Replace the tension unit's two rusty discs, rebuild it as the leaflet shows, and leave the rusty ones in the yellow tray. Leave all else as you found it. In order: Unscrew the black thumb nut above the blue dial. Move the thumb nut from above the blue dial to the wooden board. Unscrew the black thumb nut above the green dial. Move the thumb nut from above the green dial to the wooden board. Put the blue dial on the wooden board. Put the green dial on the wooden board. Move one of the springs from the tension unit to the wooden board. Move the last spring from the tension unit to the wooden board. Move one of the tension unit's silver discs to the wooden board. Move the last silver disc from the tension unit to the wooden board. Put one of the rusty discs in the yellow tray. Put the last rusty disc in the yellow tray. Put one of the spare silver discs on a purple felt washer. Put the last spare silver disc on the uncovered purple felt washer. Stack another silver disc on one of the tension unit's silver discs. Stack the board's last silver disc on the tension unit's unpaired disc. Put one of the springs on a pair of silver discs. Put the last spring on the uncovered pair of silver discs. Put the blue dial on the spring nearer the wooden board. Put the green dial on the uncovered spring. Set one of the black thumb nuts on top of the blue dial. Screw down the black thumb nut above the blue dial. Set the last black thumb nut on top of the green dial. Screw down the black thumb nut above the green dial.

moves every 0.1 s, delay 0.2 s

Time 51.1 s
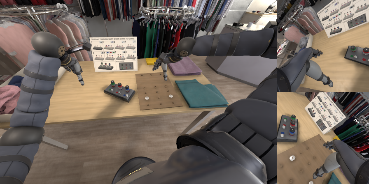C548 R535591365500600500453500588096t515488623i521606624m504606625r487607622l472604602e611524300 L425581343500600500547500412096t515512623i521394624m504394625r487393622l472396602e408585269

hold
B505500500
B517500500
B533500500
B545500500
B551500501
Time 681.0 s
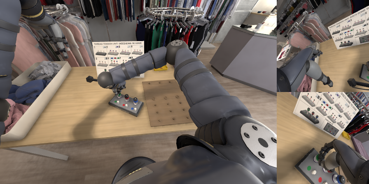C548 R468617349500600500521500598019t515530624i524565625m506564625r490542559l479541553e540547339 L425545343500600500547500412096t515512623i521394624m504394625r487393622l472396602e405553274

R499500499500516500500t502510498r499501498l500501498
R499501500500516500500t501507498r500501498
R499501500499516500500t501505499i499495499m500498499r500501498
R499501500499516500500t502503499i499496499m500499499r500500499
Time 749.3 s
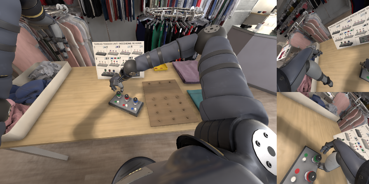C548 R468613349500600500412500547036t515521625i524572626m507572626r490540566l479539560e564534335 L425545343500600500547500412096t515512623i521394624m504394625r487393622l472396602e406553274

R501509499
R501507500
R500505500
hold
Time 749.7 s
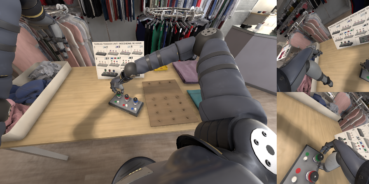C548 R468617349500600500411500546035t515521625i524572626m507572626r490540566l479539560e564536336 L425545343500600500547500412096t515512623i521394624m504394625r487393622l472396602e406553274

hold
R500500500
Rt500502500i500499500m500499500
Rt500507499i500496499m500497499r500500499l500500499
Rt500504500i500496500m500496500r499500500l500501500
Rt500504499m500498499
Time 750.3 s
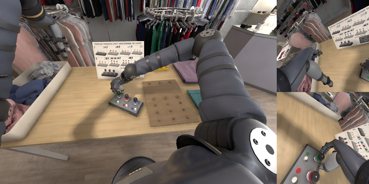C548 R468618349500600500411500546034t515523625i524571626m507571625r490540566l479539560e564537336 L425545343500600500547500412096t515512623i521394624m504394625r487393622l472396602e406553274

Rt501509498i499495499m500495499r500500498l500500498
Rt500502500i500499500m500499500r501500500l500499500
Rt500504499i500497499m500497499r500500498l500500499
Rt500509498i500494499m499496499r500500497l500500498
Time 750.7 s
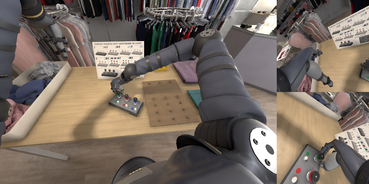C548 R468618349500600500411500546021t516530623i523566625m507566624r490540565l479539559e564537336 L425545343500600500547500412096t515512623i521394624m504394625r487393622l472396602e406553274

Rt501513496i499493498m499494498l501500497
Rr500500497l501501497
Rt501513496i499492498m500494499r500500497
Rl500501498
Ri499491498m500494498r500500497l500500498
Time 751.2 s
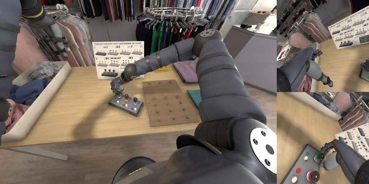C548 R468618349500600500411500546018t515532623i523565625m506564624r490540561l479540555e564537336 L425545343500600500547500412096t515512623i521394624m504394625r487393622l472396602e406553274

Rt501508498i499494499m500497499l500500498
Rr500501497l500501498
Rl500501498
hold
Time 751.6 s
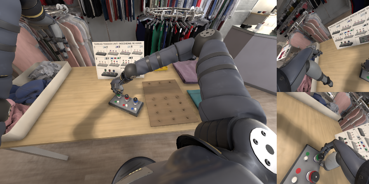C548 R468618349500600500411500546018t515531623i524565625m506564624r490540558l479540553e564537336 L425545343500600500547500412096t515512623i521394624m504394625r487393622l472396602e406553274

R500500500500503500500r499501499l500501499
R500500500500507500500
R500500500499513500500t501510498i499493498m500496499r500502499e494499501
R500500500499520500500
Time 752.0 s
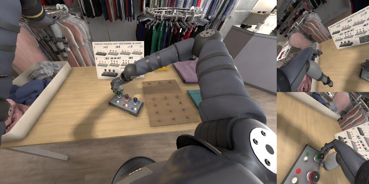C548 R468618349500600500413500549018t515531623i524565625m506564625r490542556l478542551e564537336 L425545343500600500547500412096t515512623i521394624m504394625r487393622l472396602e406553274

R500500500500525500500
R500501499500528499500t501504499i500497499m500498499
R499501499500529499500t502501500i500499500m500499500r500500501l500499501
R499501499500530500500r500499502e475499502
